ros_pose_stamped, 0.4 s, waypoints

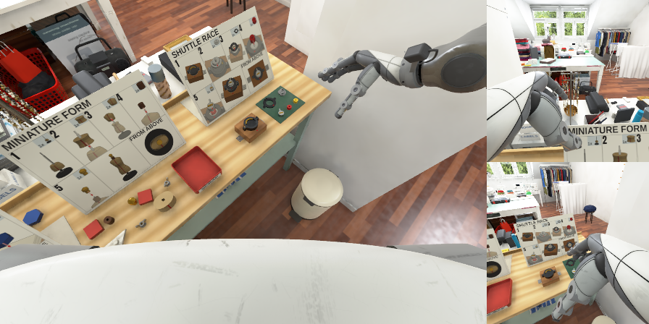R 502 -211 1200, -4 58 -82, 100 6 0, 104, tips 9 -10 133, 25 112 135, 7 113 135, -11 113 131. L 384 597 1207, 59 -18 -79, -52 -83 -20, 54, tips 11 -2 134, 16 -99 135, 6 -47 80, -10 -43 71. Base. Head 0 62. Camera 117 1 1571, 47 0 -88, 0 -100 0
right_pose: {position: {x: 0.5018, y: -0.2110, z: 1.2005}, orientation: {x: -0.653, y: -0.695, z: -0.205, w: 0.222}}
right_gripper: {position: 0.1037}
right_thumb: {thumb_x: 0.0088, thumb_y: -0.0099, thumb_z: 0.1331}
right_index: {index_x: 0.0249, index_y: 0.1122, index_z: 0.1349}
right_middle: {middle_x: 0.0065, middle_y: 0.1127, middle_z: 0.1353}
right_ring: {ring_x: -0.0114, ring_y: 0.1131, ring_z: 0.1313}
left_pose: {position: {x: 0.3835, y: 0.5969, z: 1.2069}, orientation: {x: -0.900, y: 0.289, z: -0.327, w: 0.005}}
left_gripper: {position: 0.0544}
left_thumb: {thumb_x: 0.0107, thumb_y: -0.0024, thumb_z: 0.1339}
left_index: {index_x: 0.0165, index_y: -0.0986, index_z: 0.1354}
left_middle: {middle_x: 0.0063, middle_y: -0.0474, middle_z: 0.0801}
left_ring: {ring_x: -0.0104, ring_y: -0.0432, ring_z: 0.0715}
base: {forward: 0.0000, left: 0.0000, turn_left: 0.000}
head: {pan: -0.001, tilt: 1.082}

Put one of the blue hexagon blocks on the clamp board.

right_pose: {position: {x: 0.5019, y: -0.2111, z: 1.2004}, orientation: {x: -0.653, y: -0.694, z: -0.205, w: 0.222}}
left_pose: {position: {x: 0.3466, y: 0.6769, z: 1.1580}, orientation: {x: -0.946, y: 0.150, z: -0.287, w: 0.010}}
left_gripper: {position: 0.0456}
left_thumb: {thumb_x: 0.0118, thumb_y: -0.0076, thumb_z: 0.1340}
left_index: {index_x: 0.0166, index_y: -0.0932, index_z: 0.1356}
left_middle: {middle_x: 0.0063, middle_y: -0.0469, middle_z: 0.0803}
left_ring: {ring_x: -0.0109, ring_y: -0.0432, ring_z: 0.0713}
head: {pan: -0.001, tilt: 1.080}
